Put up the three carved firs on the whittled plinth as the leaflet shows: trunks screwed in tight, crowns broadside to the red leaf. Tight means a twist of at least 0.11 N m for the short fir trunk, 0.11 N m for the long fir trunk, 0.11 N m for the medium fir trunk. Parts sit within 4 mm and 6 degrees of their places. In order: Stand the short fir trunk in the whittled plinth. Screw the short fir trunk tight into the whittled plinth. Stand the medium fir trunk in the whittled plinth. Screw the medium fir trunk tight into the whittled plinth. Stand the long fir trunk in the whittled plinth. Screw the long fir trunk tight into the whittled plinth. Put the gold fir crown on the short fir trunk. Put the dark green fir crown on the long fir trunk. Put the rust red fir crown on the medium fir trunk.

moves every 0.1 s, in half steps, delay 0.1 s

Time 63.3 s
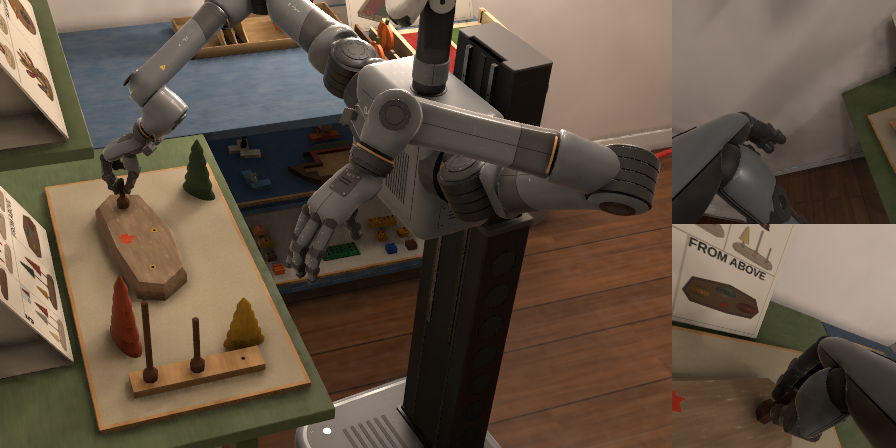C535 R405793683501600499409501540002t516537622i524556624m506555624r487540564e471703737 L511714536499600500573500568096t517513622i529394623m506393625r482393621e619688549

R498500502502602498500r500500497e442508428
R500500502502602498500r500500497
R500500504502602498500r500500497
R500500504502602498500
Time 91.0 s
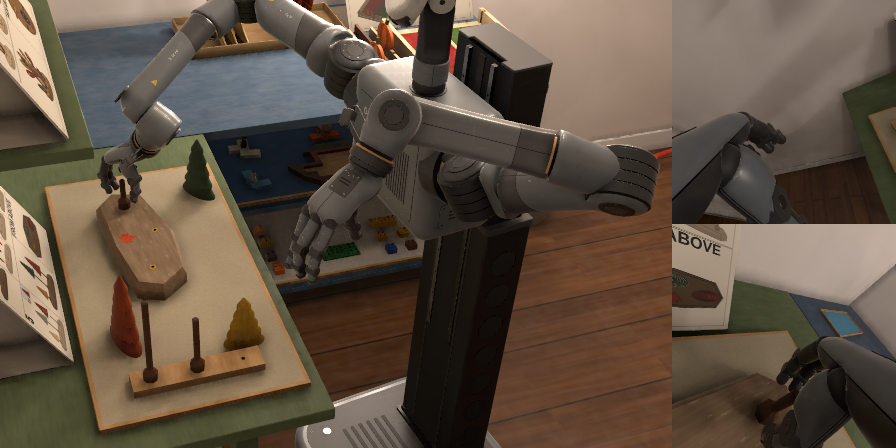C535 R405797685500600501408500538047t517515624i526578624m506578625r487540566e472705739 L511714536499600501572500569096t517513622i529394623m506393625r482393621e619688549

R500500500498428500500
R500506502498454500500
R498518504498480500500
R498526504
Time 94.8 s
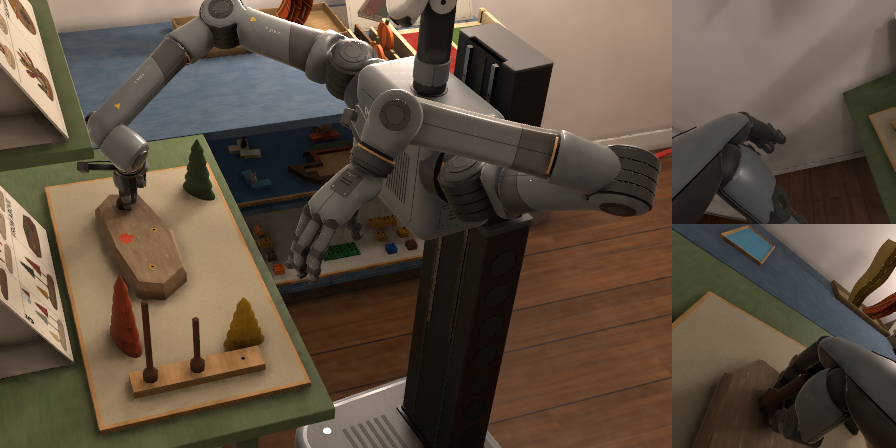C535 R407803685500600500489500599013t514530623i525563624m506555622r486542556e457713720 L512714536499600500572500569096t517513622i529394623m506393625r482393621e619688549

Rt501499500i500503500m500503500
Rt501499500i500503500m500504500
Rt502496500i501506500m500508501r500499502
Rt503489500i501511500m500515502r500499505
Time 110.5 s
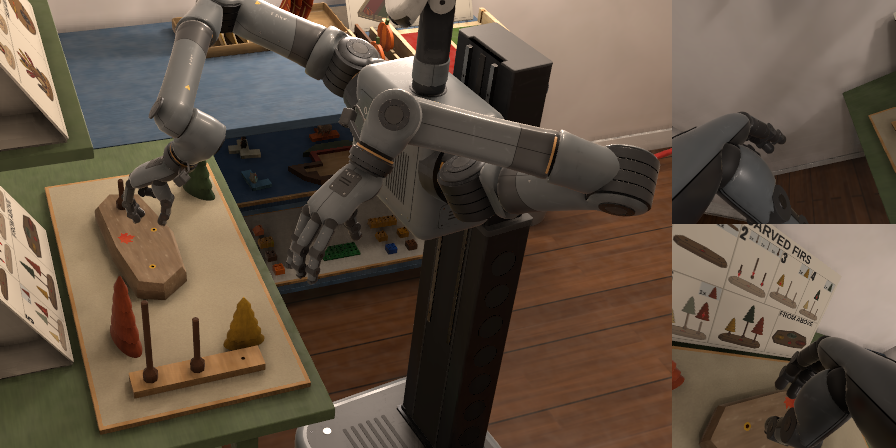C535 R430772627500600501402499520031t517523623i526571624m506571624r487541567e457698707 L511714536499600500572500569096t517513622i529394623m506393625r482393621e619688549

R528494439498464500500
R528494439500464500500
R526494439500464500500
R526496439498464500500
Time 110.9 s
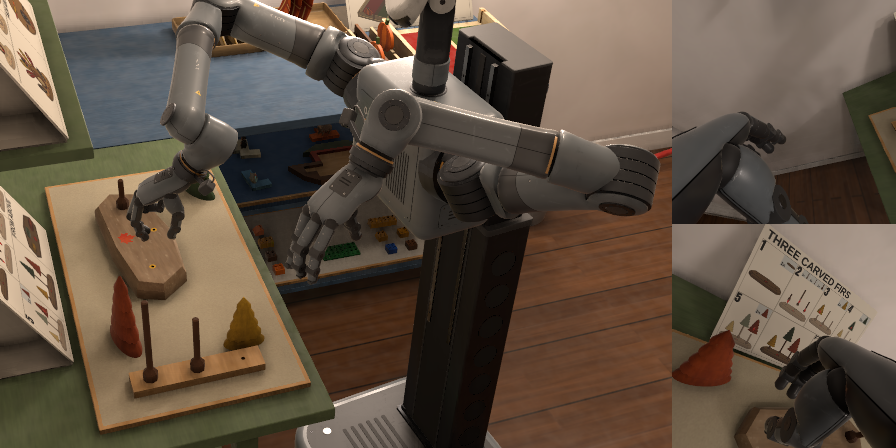C535 R436771613499600501400500492031t517523623i526571624m506571624r487541567e455697701 L511714536499600500572500569096t517513622i529394623m506393625r482393621e619688549

R528496437498464500500
R528494437500464500500
R528494439500464500500
R526494439498464500500
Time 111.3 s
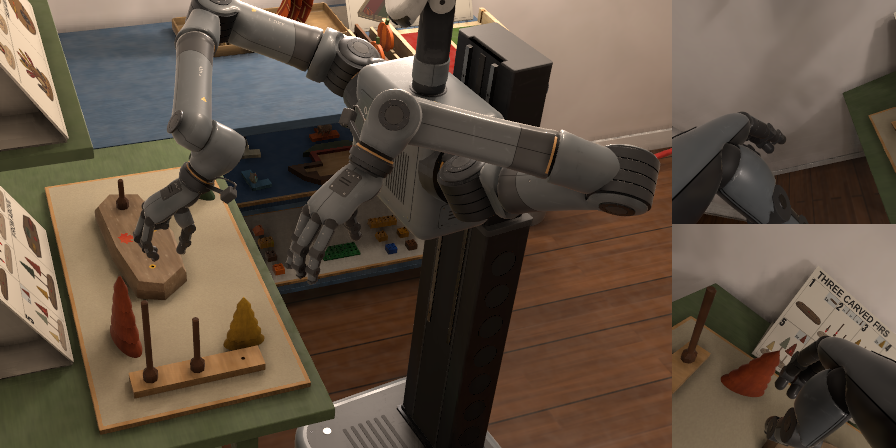C535 R443770599499600501407500464031t517523623i526571624m506571624r487541567e454698694 L511714536499600500572500569096t517513622i529394623m506393625r482393621e619688549

R528496439498462500500
R528496439500464500500
R528496439500464500500
R528498439498464500500
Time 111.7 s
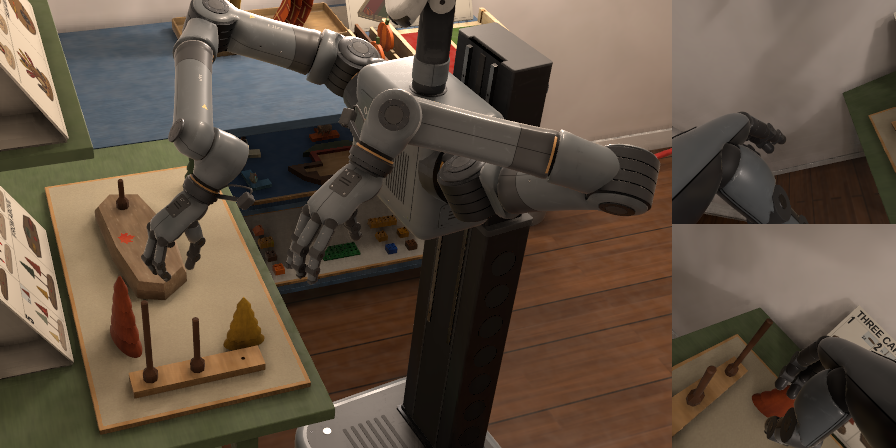C535 R449769585499600501420500440031t517523623i526571624m506571624r487541567e454700686 L511714536499600500572500569096t517513622i529394623m506393625r482393621e619688549

R528500439498464500500
R526504441498464498500
R524506445498468498500
R522514453498476500500
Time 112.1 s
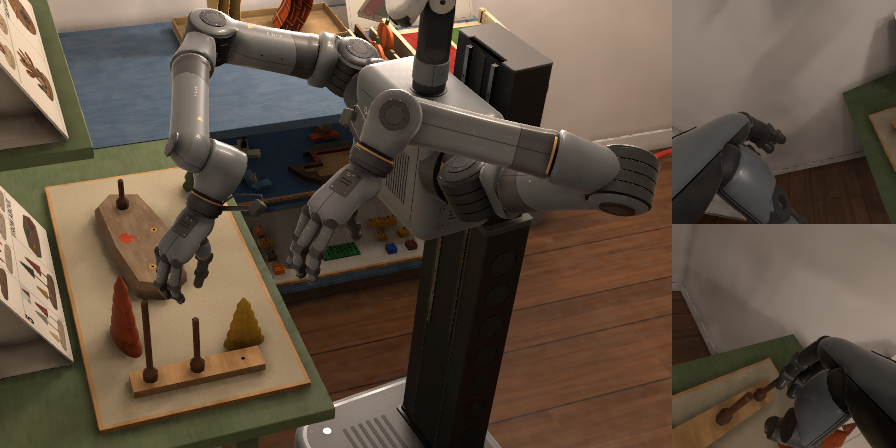C535 R455770572500600500439500421031t517523623i526571624m506571624r487541567e454704678 L511714536499600500572500569096t517513622i529394623m506393625r482393621e619688549

R515520467500484500500
R509514484500492500500
R502504496
hold
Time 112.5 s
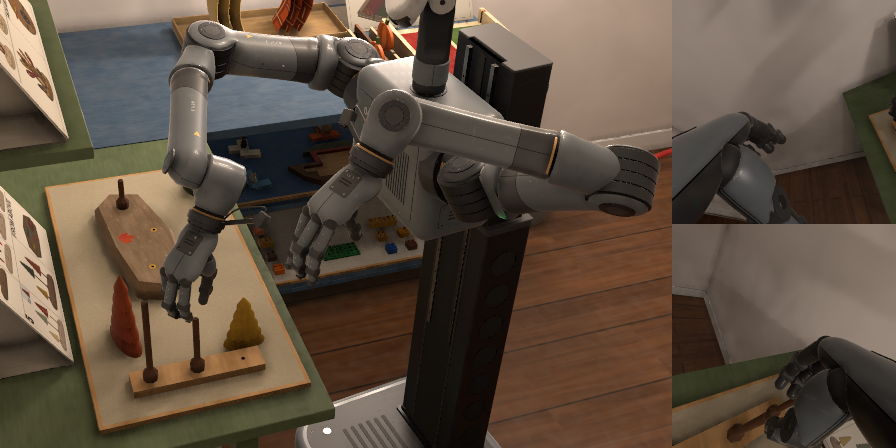C535 R457773567500600501445500416031t517523623i526571624m506571624r487541567e454707674 L511714535499600500572500569096t517513622i529394623m506393625r482393621e619688549

hold
R502508506t500502500i500498500m500497500e500494506
R502518512498500500500t500505500i500496500m500495500
R502528510i500496500
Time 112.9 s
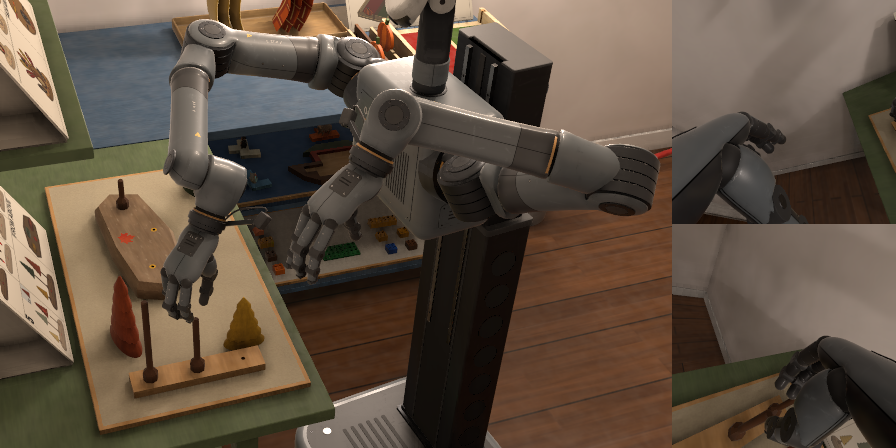C535 R457775568500600500445500416028t517524623i526569625m506568625r487541567e454706675 L511714535499600501572500569096t517513622i529394623m506393625r482393621e619688549

R500538504t500504500i500496500m500495500
R500542500t500503500i500496500m500495500
R500540500t500503500i500496500m500495500
R500534500t500503500i500495500m500495500
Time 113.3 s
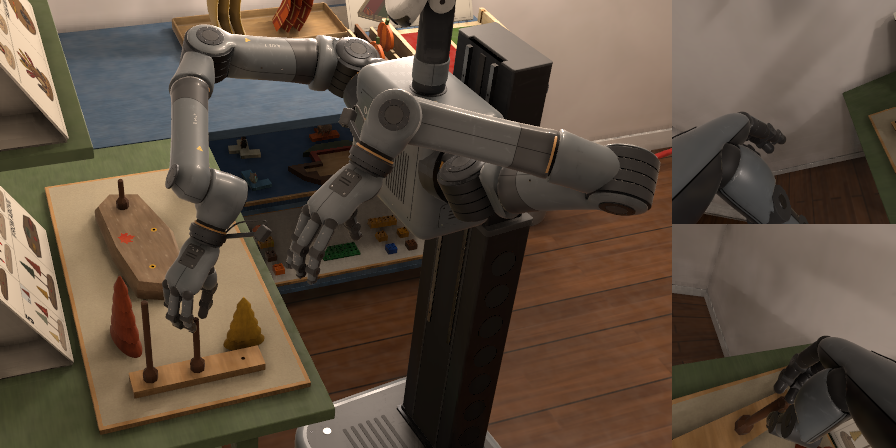C535 R457783569500600500445500416018t517529623i525564625m506562625r487541567e453710674 L511714536499600500572500569096t517513622i529394623m506393625r482393621e619688549

R500526500t500503500i500495500m500495500
R500518500t500504500i500495500m500495500
R500510500i500495500m500495500
R500504500t500504500i500495500m500495500
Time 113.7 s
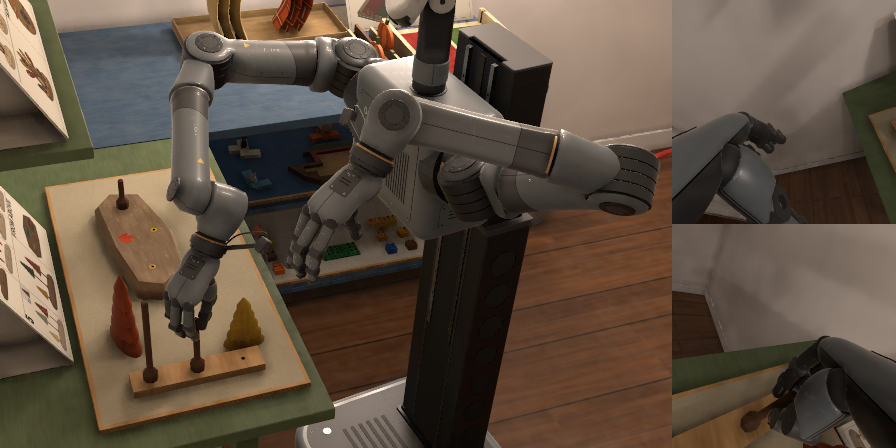C535 R457788569500600500445500416008t517533623i525559625m506556625r487541567e453712673 L511714536499600500572500569096t517513622i529394623m506393625r482393621e619688549

Rt500504500i500495500m500495500
Rt499500500i500499500m500499500
Rt500507498i500497498m500498498r500500499
Rt501514495i500494497m500495496r500500497
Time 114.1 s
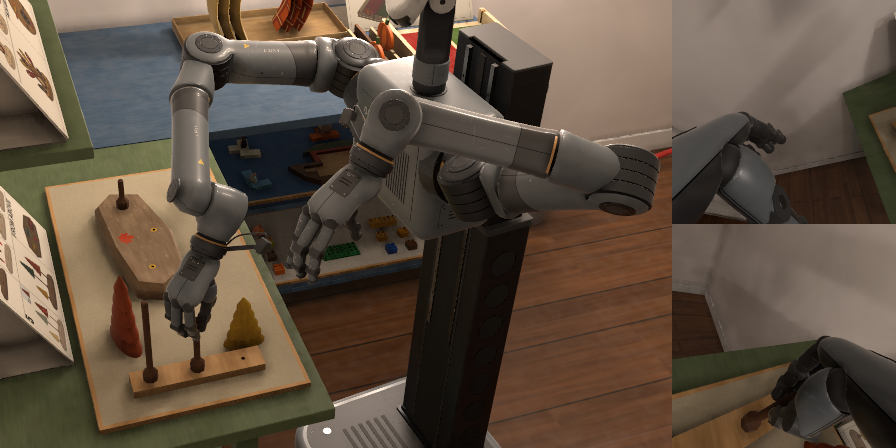C535 R457788569500600500445499416005t517534624i524556625m506554625r487541567e453712673 L511714536499600500572500569096t517513622i529394623m506393625r482393621e619688549

Rt502518493i499492496m500492495
R500496500t502516494i499491497r500500497
R500490500i499490497m500493497r500500497
R500482500r500500497
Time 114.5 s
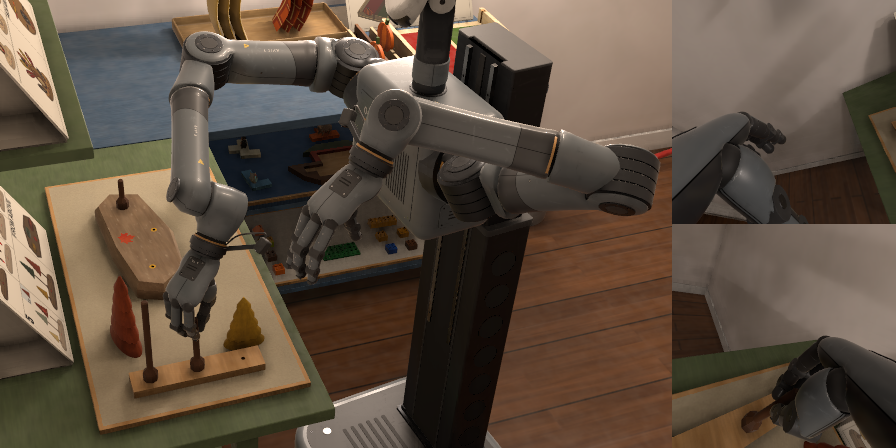C535 R457787569500600499445500416001t517537622i524557625m506552623r487541563e453712673 L511714535499600500572500569096t517513622i529394623m506393625r482393621e619688549

R500478502i499489496r500500497
R496472512500502500500r500500497
R489470522500504500500
R483472533500506500500t502515495m500495498r500501497
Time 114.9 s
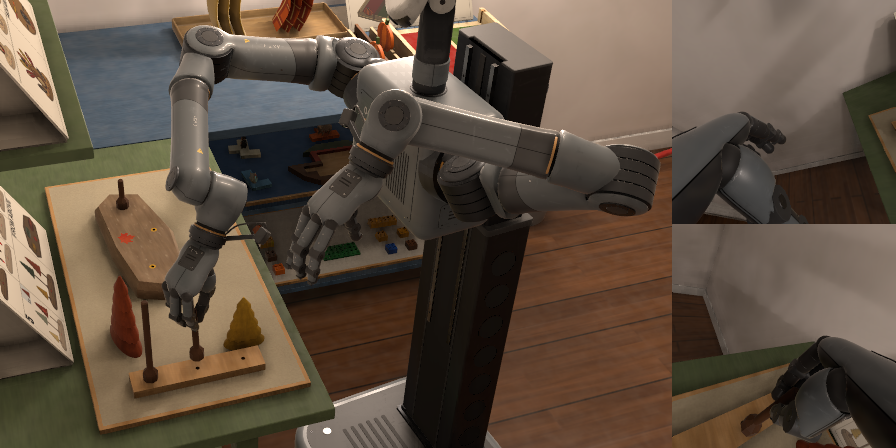C535 R456781571500600499444499417001t517537622i524556625m506551623r487541560e453709677 L511714535499600501572500569096t517513622i529394623m506393625r482393621e619688549

R476478545500506500500
R470480557502508500500
R464482567502510500500r500501499
R459484579500510500500
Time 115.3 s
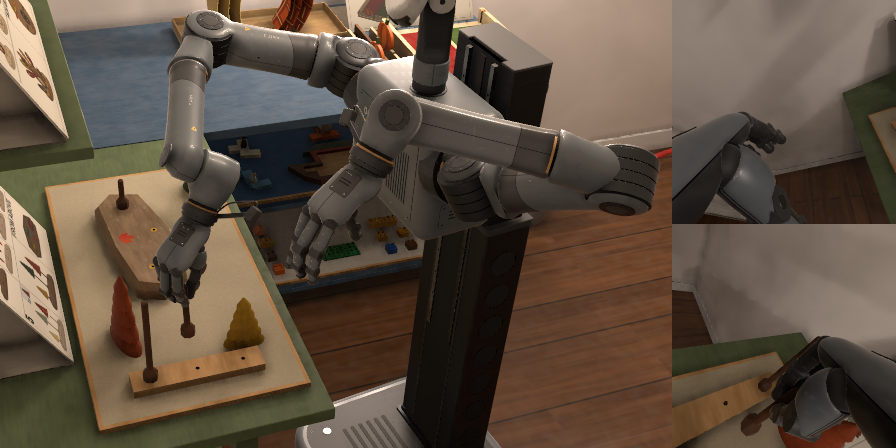C535 R449777583499600500439499421001t517537623i524556625m506551624r487542557e452705689 L511714535499600501572500569096t517513622i529394623m506393625r482393621e619688549

R457486585500510498500
R453486588502512498500
R451486590502512500500
R453488588500512500500
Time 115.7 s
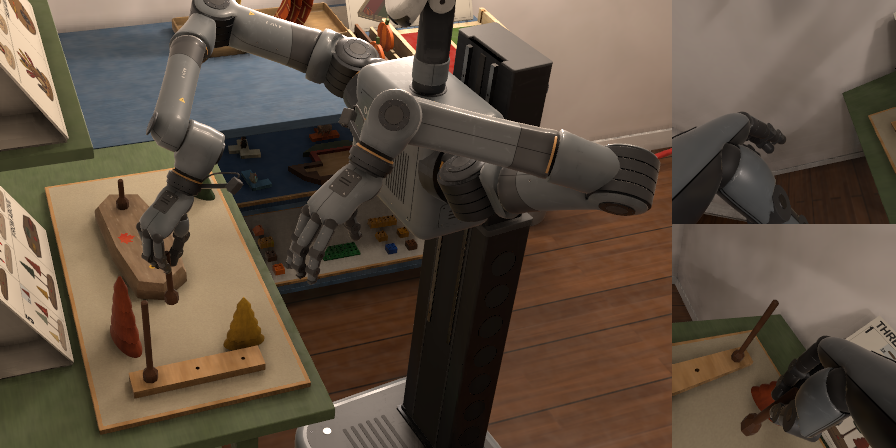C535 R439774603500600500432499426001t517537623i524556625m506551624r486542557e455704708 L511714536499600501572500569096t517513622i529394623m506393625r482393621e619688549

R455488585500510500500e529488575
R459490581502510500500
R463492573502510500500
R466498563502508500500
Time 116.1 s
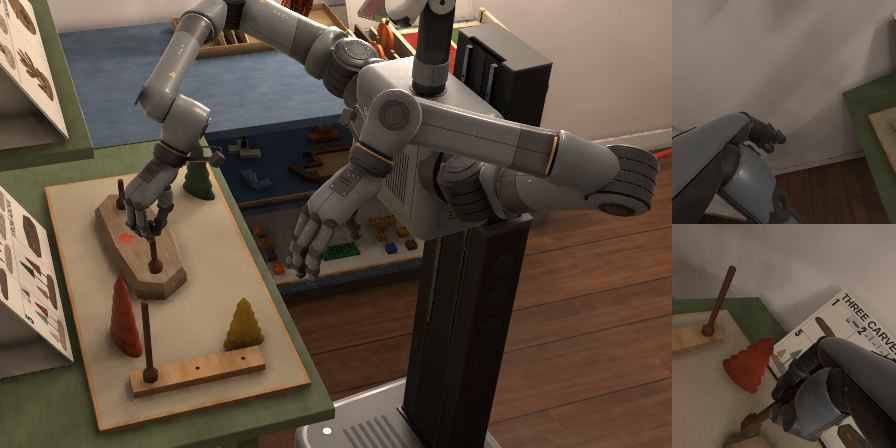C535 R430771621499600499427499432001t517537623i524556625m506551624r486542557e461702723 L511714536499600501572500569096t517513622i529394623m506393625r482393621e619689549

R470500553500508498500
R476504545500506498500
R481506535502504500500
R485512526
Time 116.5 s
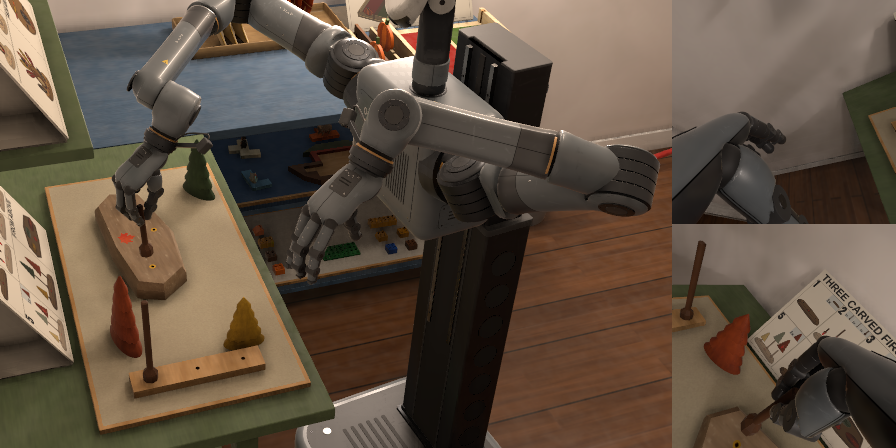C535 R424772631500600500424500435001t517537623i524556625m506551624r486542557e466703730 L511714536499600500572500569096t517513622i529394623m506393625r482393621e619689549

R491514518500502500500
R496510510
hold
Ri499489495m500496498
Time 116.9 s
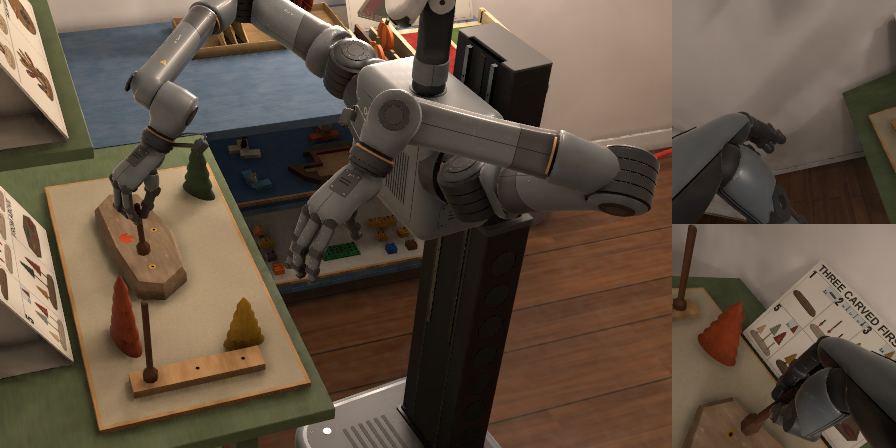C535 R423774633500600500423500436001t517537623i524556625m506551624r486542557e466703732 L511714536499600500572500569096t517513622i529394623m506393625r482393621e619689549

hold
R502500500
R508504502498500502500
R514506504494500502500
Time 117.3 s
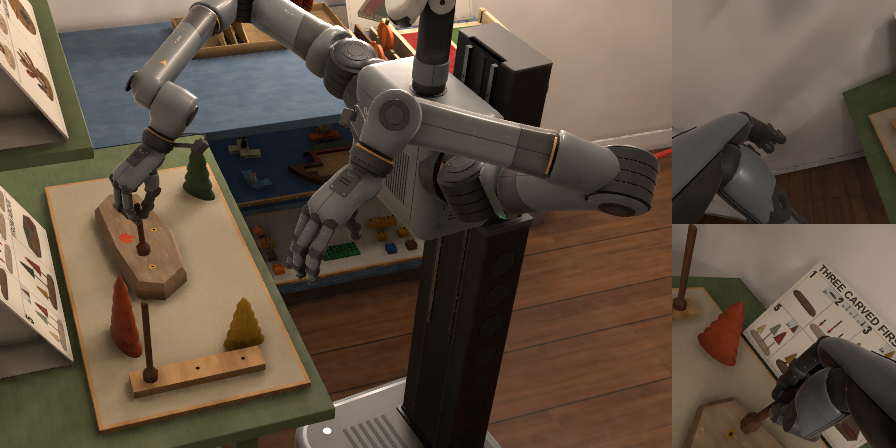C535 R424775633499600499423499436001t517537623i524556624m506551624r486542557e467703732 L511714535500600500572500569096t517513622i529394623m506393625r482393621e619689549

R520510505492500502500
R522514505492500502500
R518516505494500502500
R512514502
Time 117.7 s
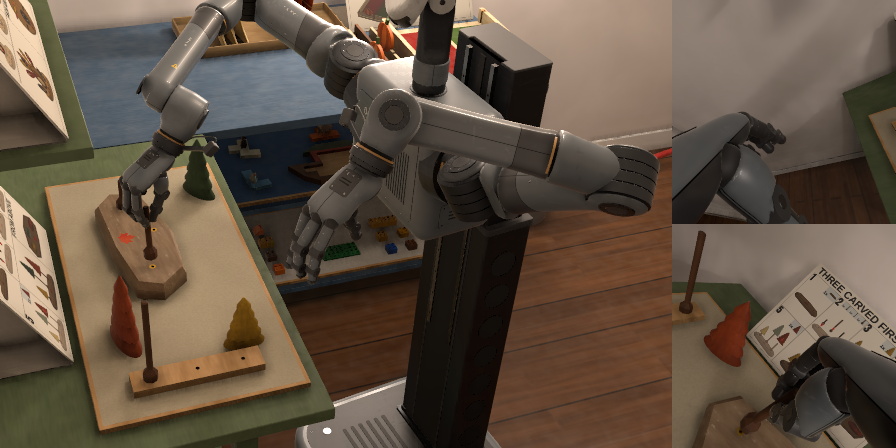C535 R428777634498600494423494436001t517537623i524556624m506551624r486542557e469704735 L511714536499600500572500569096t517513622i529394623m506393625r482393621e619689549

R506510502
hold
R500502500
hold
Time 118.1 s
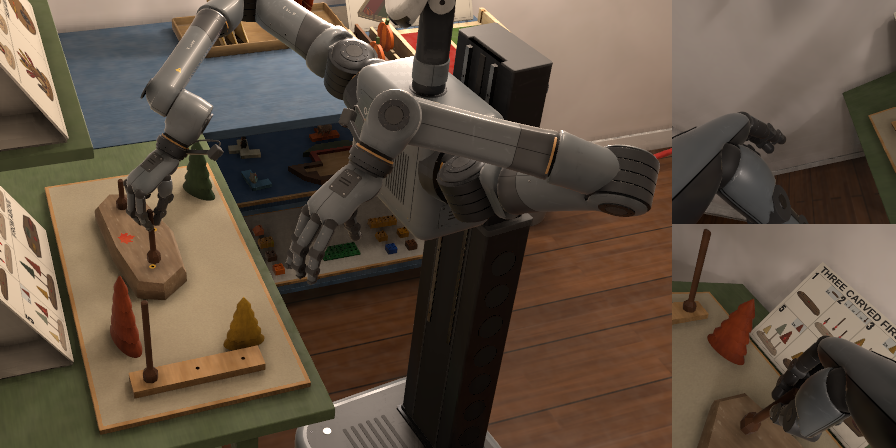C535 R429779634498600493423494436001t517537623i524556624m506551624r486542557e469704735 L511714536499600500572500569096t517513622i529394623m506393625r482393621e619689549

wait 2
R498502502
R496504504
R496504504
R496506502
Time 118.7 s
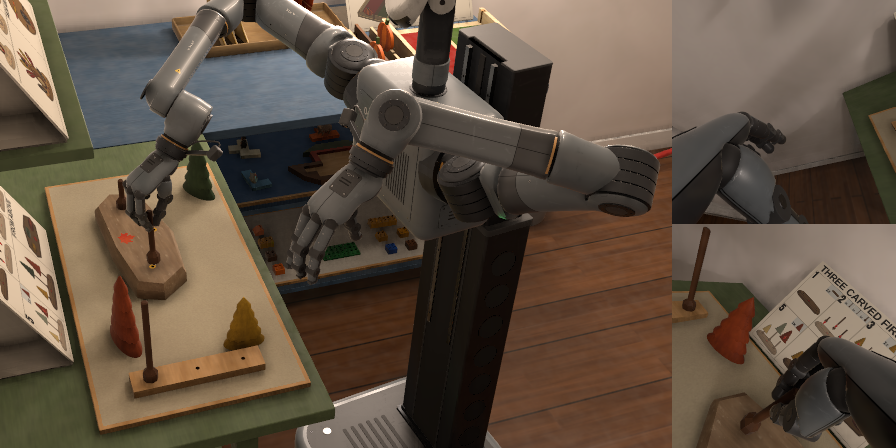C535 R428780635498600493423494436001t517537623i524556624m506551624r486542557e469704736 L511714536499600500572500569096t517513622i529394623m506393625r482393621e619689549

R498506500
R500506500t503515495i499488496m500497499
R500506500
R500506500
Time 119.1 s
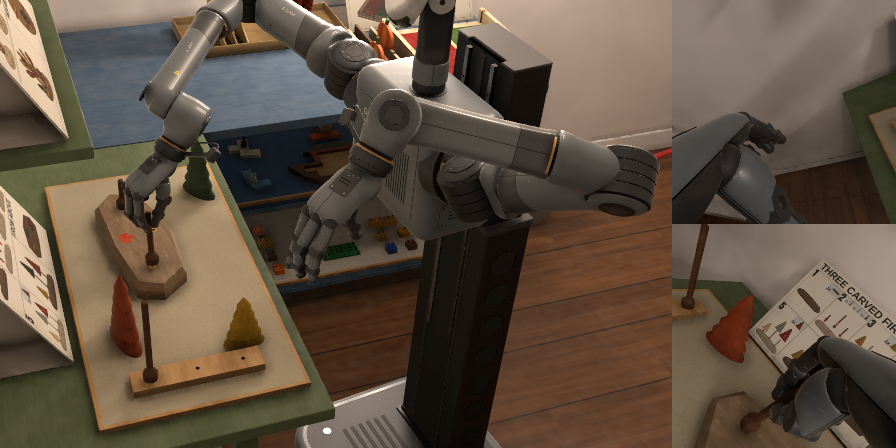C535 R427781635498600493423494436001t517537623i524556625m506552624r486542557e469705735 L511714536499600500572500569096t517513622i529394623m506393625r482393621e619689549

hold
hold
hold
R502502498502502500500t503516494i499487495m500496498
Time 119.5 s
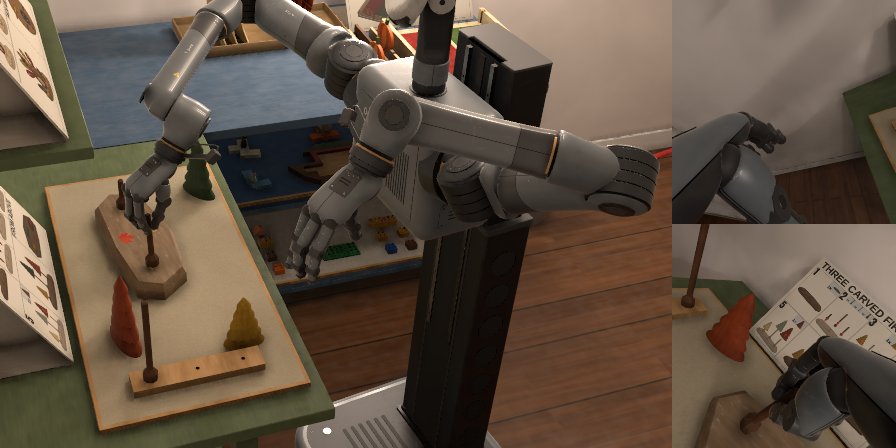C535 R427782635498600493423494436001t517537623i524556625m506552624r486542557e468705735 L511714536499600500572500569096t517513622i529394623m506393625r482393621e619689549

R502502498504504500500t503518493i499485494m500494497
R502502496506510498500
R500502498506518498500t502518493m500495498
R500504496506526498500e483492473
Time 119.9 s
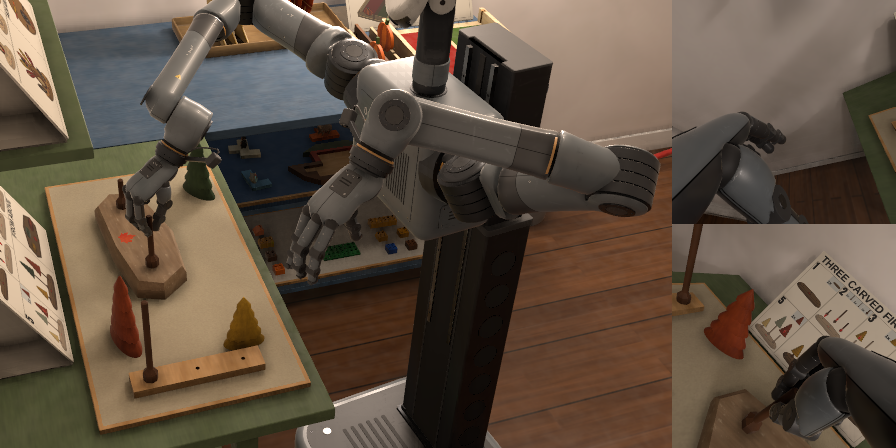C535 R428782634498600497418497442000t517537623i524556625m506551624r486542557e466705733 L511714536499600500572500569096t517513622i529394623m506393625r482393621e619689549

R500504496506534496500
R500504498504548496500
R500506498502562498500
R500506498500582500500
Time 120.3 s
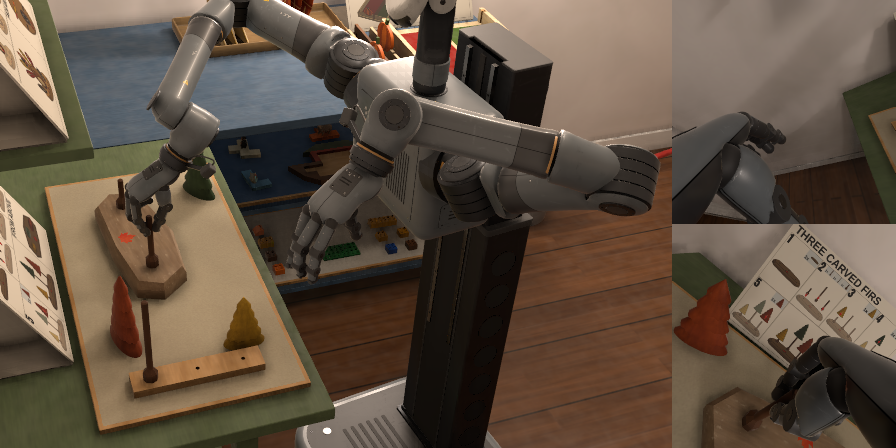C535 R428782634500600500403500474000t517537623i524556625m506551624r486542557e462704725 L511714536499600500572500569096t517513622i529394623m506393625r482393621e619688549

R498506500500600500500
R498506500502608498500e461510407
R498506500502610498500
R498506500502608498500
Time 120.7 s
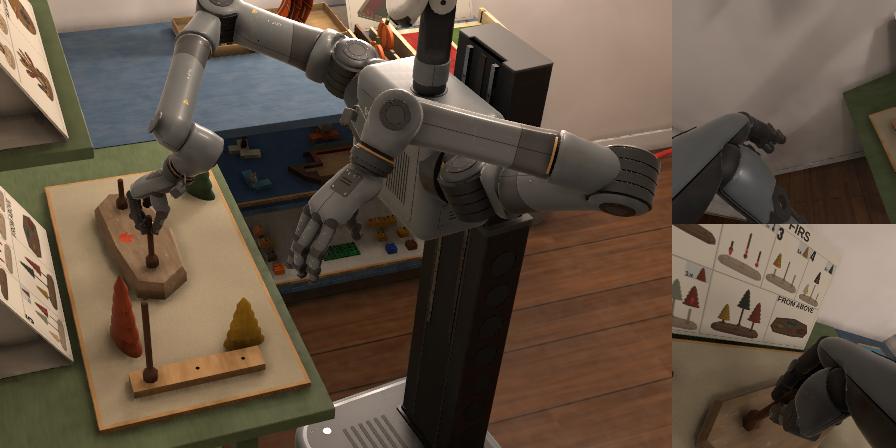C535 R428782634500600499413500550000t517537623i524556625m506550624r486542557e454707706 L512714535499600500572500569096t517513622i529394623m506393625r482393621e619689549

R500508502502610498500e483520417
R500508502502610498500e493496420
R500508502502608498500e501480424
R502508504502608498500e504482438
